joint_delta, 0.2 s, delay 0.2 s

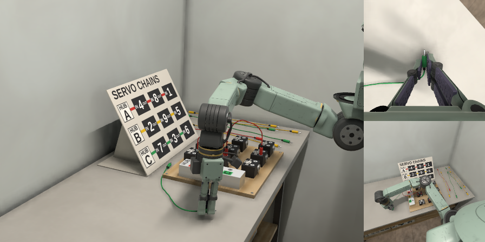R joints -8 108 -91 92 -74 88 -115, 536 451 33, 2 3 -100, -57 82 1, 10. Torso joints 599. Base. Camera 175 1448 604, 38 -87 -30, -91 -41 3

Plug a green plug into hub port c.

R554501535617486481424498 B500500500
